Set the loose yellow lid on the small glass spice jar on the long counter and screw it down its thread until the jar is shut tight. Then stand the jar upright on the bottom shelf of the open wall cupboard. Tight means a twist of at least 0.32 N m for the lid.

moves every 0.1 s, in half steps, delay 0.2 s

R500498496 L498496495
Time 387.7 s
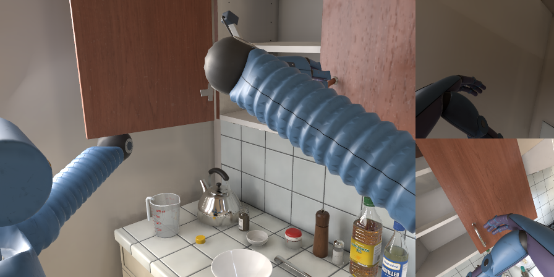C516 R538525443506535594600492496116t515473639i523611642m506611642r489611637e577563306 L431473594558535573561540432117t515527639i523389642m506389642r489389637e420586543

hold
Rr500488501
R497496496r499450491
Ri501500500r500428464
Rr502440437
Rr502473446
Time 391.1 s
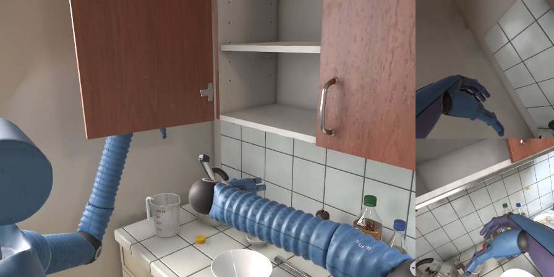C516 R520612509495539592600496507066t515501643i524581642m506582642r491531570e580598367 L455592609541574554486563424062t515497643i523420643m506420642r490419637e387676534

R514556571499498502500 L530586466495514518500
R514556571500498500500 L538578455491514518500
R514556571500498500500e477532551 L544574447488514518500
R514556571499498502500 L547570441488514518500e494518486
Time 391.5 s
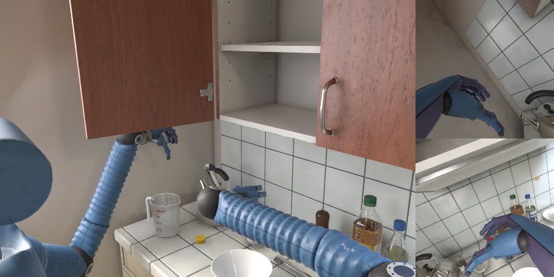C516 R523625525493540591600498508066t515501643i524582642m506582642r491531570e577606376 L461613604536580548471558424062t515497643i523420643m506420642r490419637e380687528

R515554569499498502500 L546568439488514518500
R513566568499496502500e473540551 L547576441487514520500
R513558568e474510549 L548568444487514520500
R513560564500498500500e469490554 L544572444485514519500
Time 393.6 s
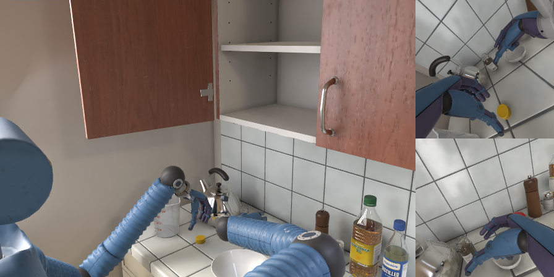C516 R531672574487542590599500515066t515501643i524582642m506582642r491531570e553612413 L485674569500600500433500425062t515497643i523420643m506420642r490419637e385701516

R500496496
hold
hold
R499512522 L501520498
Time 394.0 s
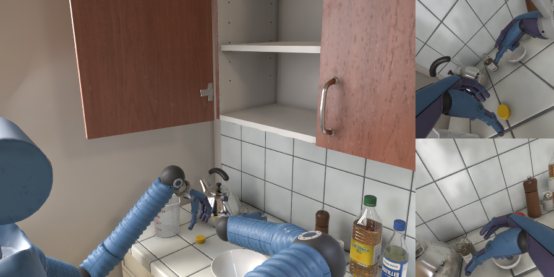C516 R530672573487542590599500515066t515501643i524582642m506582642r491531570e553611413 L486674569500600500433500425062t515497643i523420643m506420642r490419637e385701516

R500528547 L504544497
R498536555 L503552499
R499528552500500500500 L501544498500498500500
R497520544 L502536496
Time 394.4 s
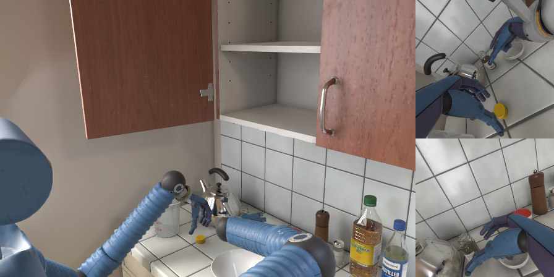C516 R530676580487542590599500515066t515501643i524582642m506582642r491531570e549615417 L486680569500600500433500425062t515497643i523420643m506420642r490419637e383703514

R495510534500500500500 L502530496502500501500
R496506525 L500524496
R497504519 L500516496
R500502509 L500508496
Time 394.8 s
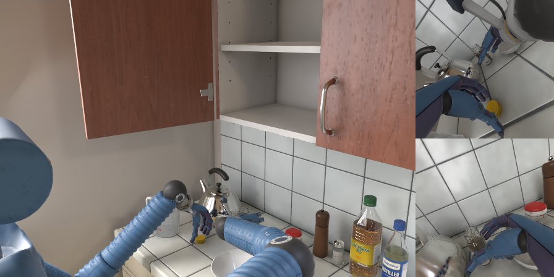C516 R530681589486542589599500515066t515501643i524582642m506582642r491531570e541621424 L486688569500600500434500425062t515497643i523420643m506420642r490419637e381706511

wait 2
L499494497
hold
R499494497
hold
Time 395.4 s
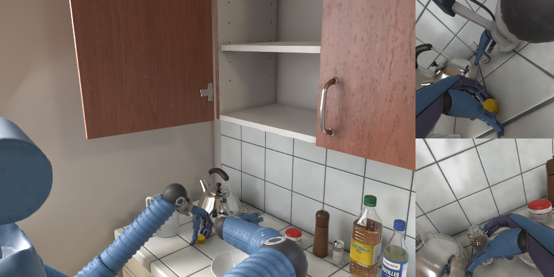C516 R529682592486542590599500515066t515501643i524582642m506582642r491531570e538623426 L486690569500600500434500425062t515497643i523420643m506420642r490419637e380707509

R499494497
R499494497
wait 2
R500496496t500501500i500498500m500498500 Lt500499500i500502500m500502500r500502500
Rt500505501i500495500m500494500 L500496500t500495500i500506499m500505500r500505500
R500496496t500508501i500492500m500491500 Lt500492501i500509500m500508500r500508500
R500496496t500511501i500490500m500490500 Lt500490501i500510500m500510500r500510500
Rt500511501i500489500m500501500 Lt500490501i500510500m500511500r500511500
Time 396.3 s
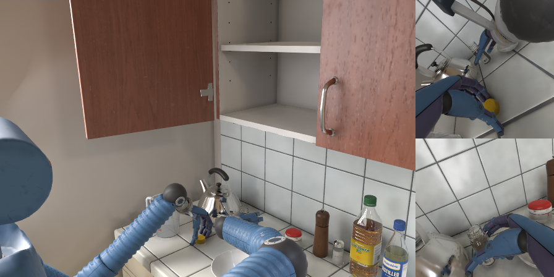C516 R529682592486542590599500515062t515502643i524579642m506579643r491531570e538622426 L486691569500600500434500425059t515496643i523423642m506422642r490421637e380707510

R500496496t500501500i500497500m500499499 Lt500489500i500506500m500510500r500511500
Rt500503501i499498499m500494498r500500499 Lt500501500i500501500m500501500r500505500
Rt500508501i499495498m500490497r500500496 Lt500496501i499503499m500500499r500503500
Rt501514502i499493498 Lt500491501i499507498m500502498
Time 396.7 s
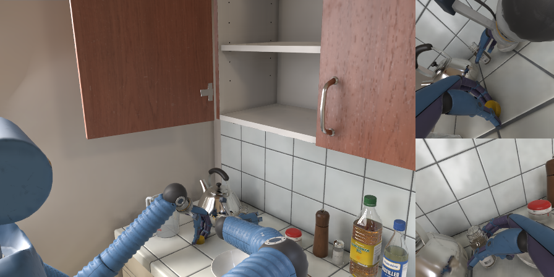C516 R529682591486542590599500515050t515510644i524573643m506576643r491531570e538622426 L486690570500600500434500425039t515486644i523433643m506433643r490435638e380707510

R497492496r500500496 L500488500500498500500t501485501i499508497m500503498
R497472494r500501496e501514498 L500452504500484500500m500504499
R494450486500502500500m500491497e511512492 L502412508500470500500i499509498m500505499r500501500
R487452468499504497500t500509500i499493498m500492498r500501497 L510390507500464500500
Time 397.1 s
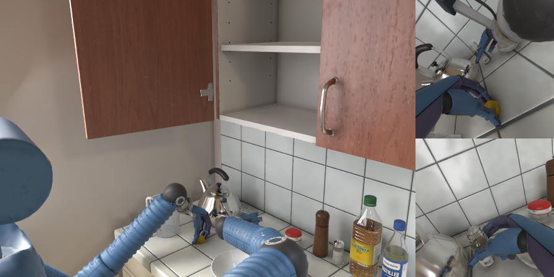C516 R529682591486542589599500515046t515511645i524572642m506574642r491532566e538622426 L486690570500600500434500425038t515485645i523433643m506433642r490438638e380707510

R477464449500506496500r500501497 L520390506500464500500i499510498
R468478433500508496500e522476484 L534398505500466500500
R461488425499510497500t501510501r500501497e520472484 L546408502502468501500
R464494435497508496500e513480489 L548428496502472501500
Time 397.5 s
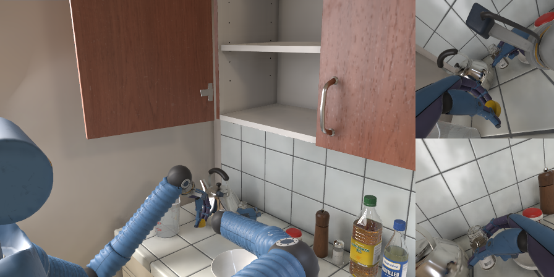C516 R527674586490543590599499512046t515511645i523572642m506573642r491533562e544620422 L488671572500600500454500411037t515485645i523433643m506433642r490439637e393699517

R473496449497506496500r500501498e506486494 L541446490500476500500e550454520
R478498456499504497500r499502499e505490496 L541458488500480500500e496426554
R478496461499504497500e504492497 L541462483502480501500e450382589
R480494465499504497500e501498498 L541472474500478500500e442358596
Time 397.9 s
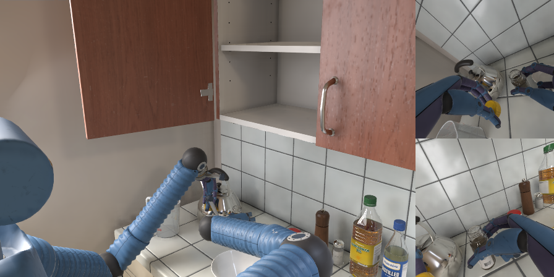C516 R521673572496544590600496506046t515512645i523572642m506573643r491534559e548615418 L498656572500600499474499404037t515485645i523433643m506433642r490439637e409689522

R483494468499504497500e501500498 L544478465499476497500e459354580
R491496475e500502500 L544484460499476497500e482366559
R497496485 L540486463498480499500e498380542
L529490472498486499500e506420523
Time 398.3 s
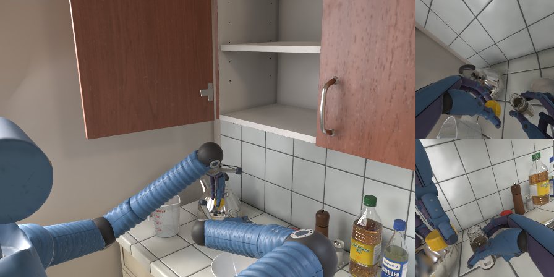C516 R517673565500545589600494503046t515512645i523572642m506573643r490536558e550612416 L508650568500600501490501401037t515485645i523433643m506433642r490439637e400661540

L512494486e502466510
L501496494498498499500e499492502
R498496499
hold
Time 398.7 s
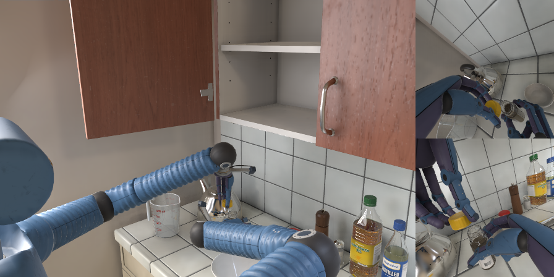C516 R517673564500545589600494503046t515512645i523572642m506573643r490536558e551612416 L514649563500600501501501400037t515485645i523433643m506433642r490439637e400643546

hold
R500494496
R500494496
R500494496 L501494494
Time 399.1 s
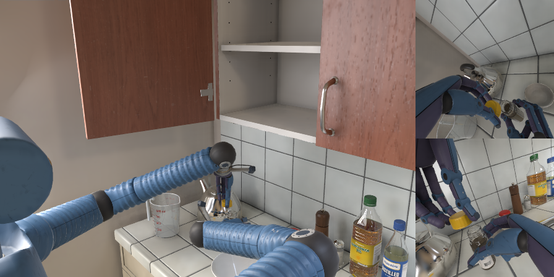C516 R517673564500545589600494503046t515512645i523572642m506573643r490536558e550612416 L513649563500600500501500400037t515485645i523433643m506433642r490439637e400643546

R500496496
hold
L499496497
hold
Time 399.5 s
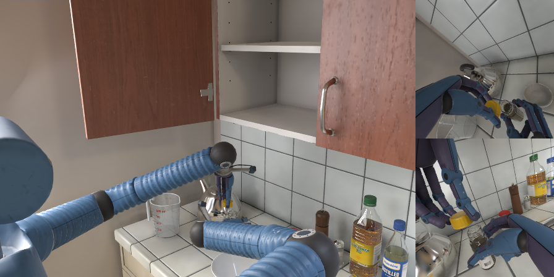C516 R517673564500545589600494503046t515512645i523572642m506573643r490536558e551612415 L514649562500600500501500400037t515485645i523433643m506433642r490439637e400643546

L503500495503500499500
L519514490515500497500
L534530484527500496500
L528530486522500498500
L511520492509500500500
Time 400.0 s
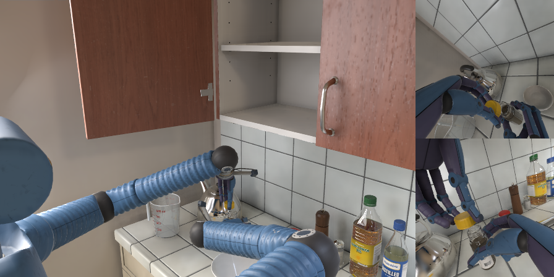C516 R517673564500545589600494503046t515512645i523572642m506573643r490536558e551612415 L517651562501600507501507400037t515485645i523433643m506433642r490439637e401644546

L499510497
Rt500508500m500493498 L498506499
L498502504
L500498509498500499500
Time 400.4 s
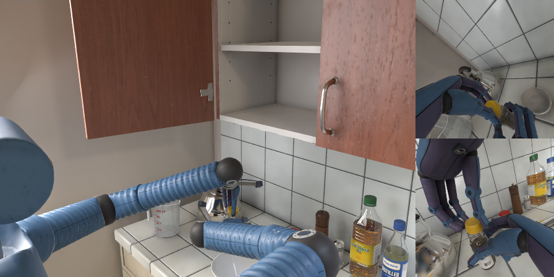C516 R517673564500545589600494503046t515512645i523572642m506573643r490536558e551612416 L519656561501599514501514401037t515485645i523433643m506433642r490439637e402646545

L500498509487500500500
L501500507475500500500e503502499
L500502504477500501500
L499502502484500500500
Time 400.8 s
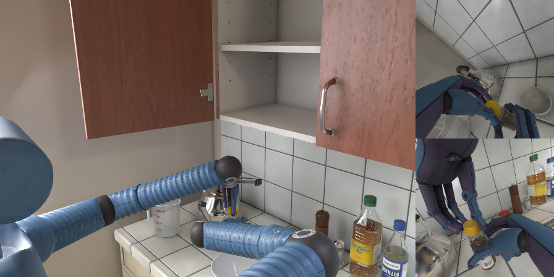C516 R517673564500545589600494503047t515511644i523572642m506573643r490536558e551612415 L519657563501600507501507400037t515485645i523433643m506433642r490439637e402647545

L499504497
L498506495498500499500t502487501i499509497
hold
L500498496
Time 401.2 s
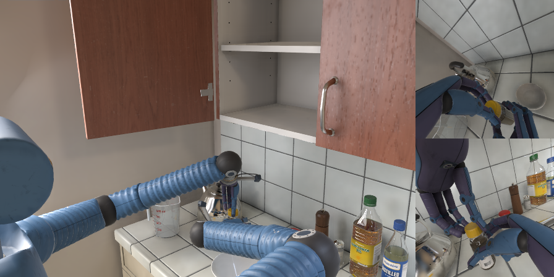C516 R517673564500545589600494503047t515511644i523572642m506573643r490536558e551612415 L519659563501600497501497400037t515485645i523433643m506433642r490439637e402647545

hold
hold
L499496497
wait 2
L498496499
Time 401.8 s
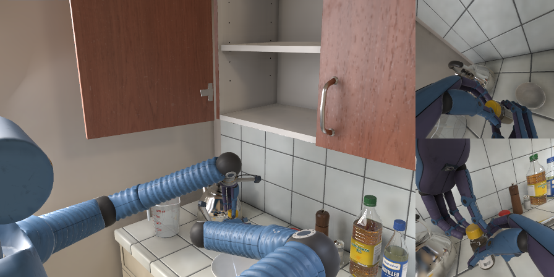C516 R517673564500545589600494503047t515511644i523573642m506573643r490536558e551612415 L519659563501600497501497400037t515485645i523433643m506433642r490439637e402648545

hold
hold
Rt501509501i500494498m499493498
hold
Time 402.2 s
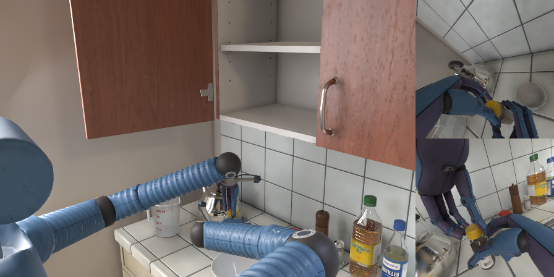C516 R517673564500545589600494503047t515511644i523573642m506573643r490536558e551612415 L519659563501600497501497400037t515485645i523433643m506433642r490439637e402648545

hold
L497496496504514500500t502483501i498511497m500505498
L498496495506532501500t502482501i498512496
L497496496504564500500t501481501
L499498497503594499500i499512496e423492513
L496498500501608498500
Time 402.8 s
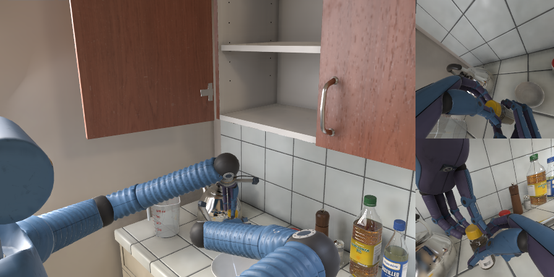C516 R517673564500545589600494503047t515511644i524573642m505573643r490536558e551612416 L519659563500600499490499400036t516485645i523433643m506434642r490439637e399647545

L496496498499610497500
L498496499499606497500
L501496498500602496500t499483500e461486504
R500494496 L501496498500600496500
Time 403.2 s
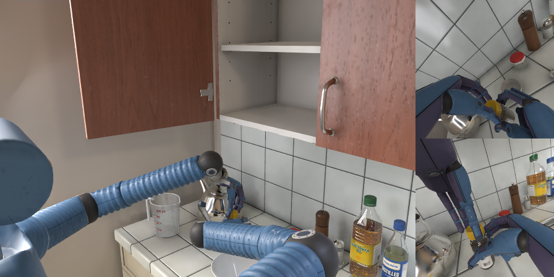C516 R517673564500545589600494503047t514511644i524573642m505573643r490536558e551612415 L518660563499600499426498433036t516484645i523433643m506433642r490439637e384645547

L500496500499598497500
L501498498499598497500
L501498498497598496500
L501498498498602499500
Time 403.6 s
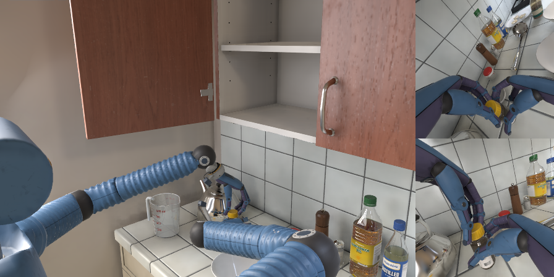C516 R517673563500545589600494503047t514511644i524573642m505573643r490536558e551612415 L518660564499600500400499499036t514484645i523433643m506433642r490439637e381643548

L502498496498606499500e582490494
Rt503509501i499494499 L503496495498592499500e577478496
L500496496498552499500t503482501m500506498
L498496495500518500500
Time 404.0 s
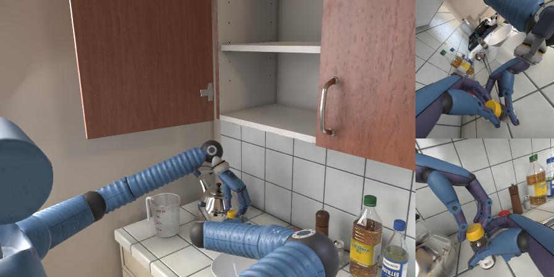C516 R517673564500545589600494503047t514511644i524573642m505573643r490536558e551612415 L518660564500600500426500567036t514484644i523433642m506433642r490439637e393643547

R496494498
L497496496
Lt502485501i499510497m500505498
R501496498 L499502497499500502500t501494500i500504499m500502499
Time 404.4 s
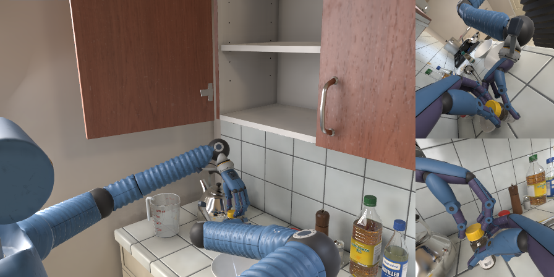C516 R517673563500545589600494503047t514511644i523572642m505573643r490536558e551612415 L519660564501600500444501583036t515484645i523433642m506433642r490439637e398641547

L500504500t500501500i500499500m500499500
L498504499r500499500
L498502499500496500500i500499500m500499500r500498500
L497500496502464501500t500500501m500499500r500498500
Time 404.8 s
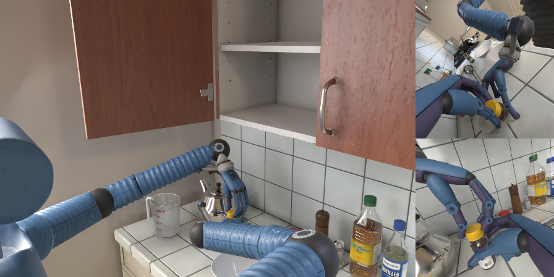C516 R517673564500545589600494503047t514511644i523572642m505573643r490536558e551612415 L519660564500600499444501583038t515485644i523432643m506433642r490439637e398641547

L496498495502422501500t500501500i500498500m500497500r500497500
L494498494500402500500t501505500i500494500m500494500r500493500e419504507
L494496494500400500500t501509498i499490499m500490499r500488500
Rt500509501m501494499 L497494494501402498500m500493500r500488500
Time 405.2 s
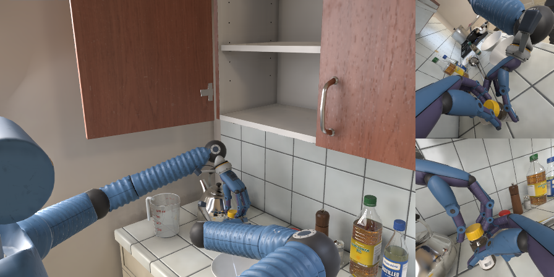C516 R517673564500545589600494503047t515511644i523573642m505573643r490536558e551612415 L518661565499600500423499564043t514488645i523430643m506430642r490436638e391642547

L500496491501404498500t500503499i500497500m500497500r500492500e462506500
R502498496 L502498492501404498500m500501500e480510499
R502496496 L501496494503404499500
L501494494503402499500i500501500
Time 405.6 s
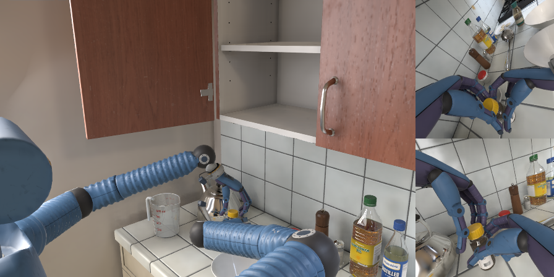C516 R517673564500545589600494503046t516512645i523573642m506573643r490536558e551612415 L518661564499600499400499499059t515495643i523421642m506421642r490423638e379641548

L502492492503398499500
L502494492502394501500
L504494493502392501500
R499496497 L503496495504396502500e583508490
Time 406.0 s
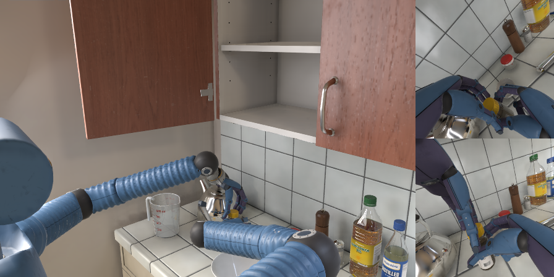C516 R517673564500545589600494503046t515512645i523573642m506573643r490536558e551612415 L518661563500600499426499433057t515494644i523422642m506422642r490422638e382642548

L503496495504420502500t502501500
L503494495504444502500
L500496496502456501500t501501500
R497496496 L500496496502458501500e540496494
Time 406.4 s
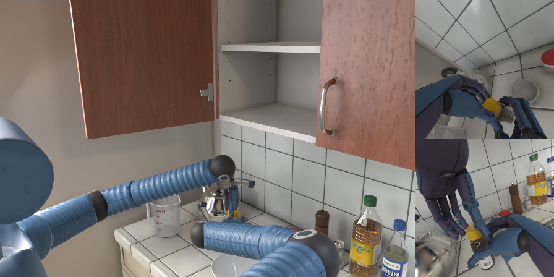C516 R517673564500544590600494503046t515512645i523573642m506573643r490536558e551612415 L518661563500600499486499401057t514494644i523422642m506422642r490422638e396643547

L501496498501460503500e528454506
L502494496501474503500e515446510
hold
L499496497
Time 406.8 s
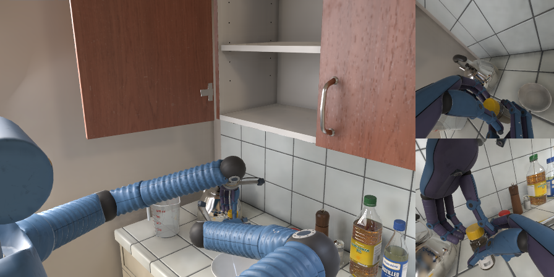C516 R517673564500545589600494503046t515512645i523573642m506573643r490536558e551612415 L519661562500600499518499402058t515495643i523422642m506422642r490422638e404640546

hold
hold
Rt500512501i500492499m500492497 L500494496501500498500t500497500i500503500m500503500r500503500e502492501
R502496496t500524501i499487497m500486495 L501492494t500493501i500507500m500506500r500507500e496488503
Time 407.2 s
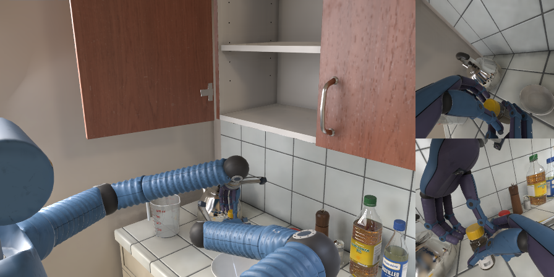C516 R517673563500545589600494503046t515512645i523573642m506573643r490536558e551612415 L519661563499600499522499402058t515495643i523422642m506422642r490422638e404637547

Rt501531500i499483496m499483494 Lt500490501i500510500m500509500r500510500e499492502
Rt501533499i498480495m499480493 L500494496500508500500t500489501i500510500m500510500r500511500e492494502
L499496497500544500500t500490500i500500499m500510500r500505500e456484510
Rt502529498i498479494m500479492 L495494497500584500500t500490501i499507498m500500499r500502500
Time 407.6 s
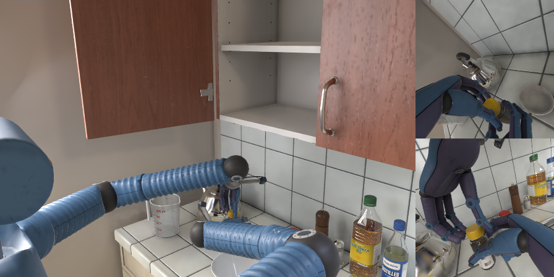C516 R517673563500545589600494503042t514516646i524573643m506573643r490536558e551612415 L519661562500600500522500402045t515488644i523429642m506429642r490429638e403634547

R496494498 L493496496500604500500t500477501i498514495m500502497
L494496499499608497500t501467499i498522493m500507496
L496498500499608497500
L497498501499608497500t503468497i498525492m500512496r500503500
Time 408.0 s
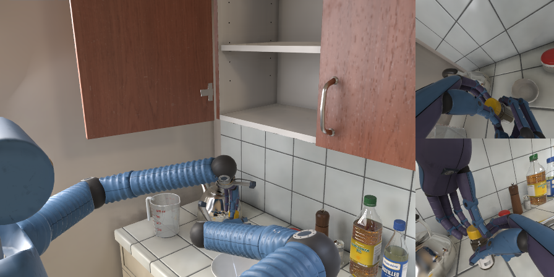C516 R517673564500545589600494503040t514518646i524573643m505573644r490536558e551612415 L518661562499600500472499404037t515482645i523429642m506431642r490434638e391631550

Rt504528499 L500498500499602497500t504469498
L500498500497594496500m500512496
R500494496 L500496500497590496500
L500498500499590497500
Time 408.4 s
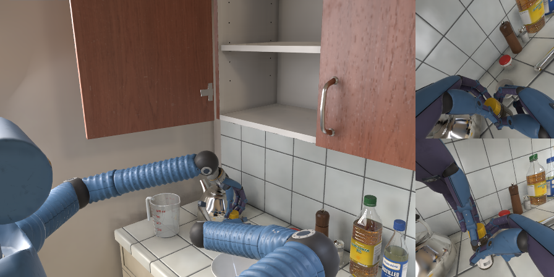C516 R517673564500545589600494503040t513518646i525573643m505573644r490536558e551612415 L518661563499600500413499451035t513480645i524429642m506432642r490437638e377632550

Rt505528498i497479494m500479492 L501498498499592497500
L501498498498594499500e547512498
L501498498498594499500i496527491
L502496496498578499500
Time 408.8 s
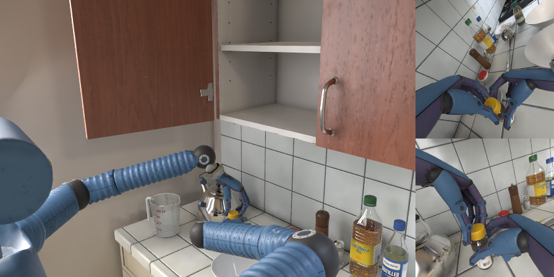C516 R517673563501545590600494503040t513517646i525572643m506573644r490536558e551612415 L518661564500600500401499515034t515479645i524428643m505432642r490437638e378634550

L501498494498558499500
Rt505531498i497481494m500481493 L498498495500534500500t496470497m501509496
L497496494
R502494501
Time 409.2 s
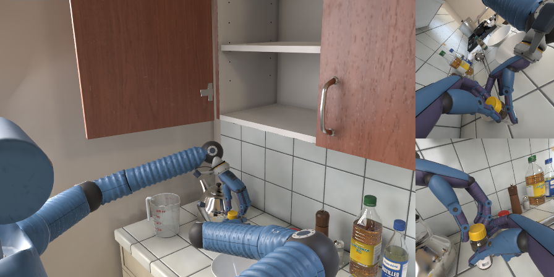C516 R517673563501544590600493502042t514515646i524571643m506572643r490536558e551612416 L519661565501600500423501564032t519478646i521427643m505435642r490437638e389635549

Rt504534499i498482495m500483494 Lt496471497i500529490m501507497
hold
R504496500 L497498494t498486500i500515497m500504499
Lt501500500i499500500m499500500
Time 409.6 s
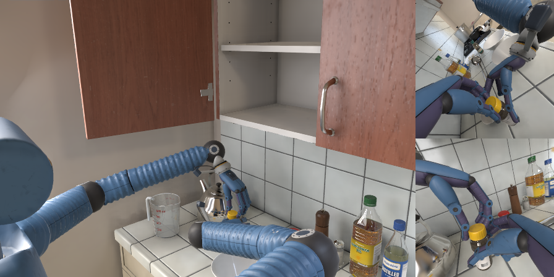C516 R516673563502544590600493502043t515513645i523571642m506571643r490536558e550612416 L519661564501600500427501568032t518478646i521427643m505435642r490437638e390635549

Lt503501500i499499500m500499500r500499500
Lt503501500m500498500
Lt502501500i500500499r500498500
Lt501501500m500499499r500498500
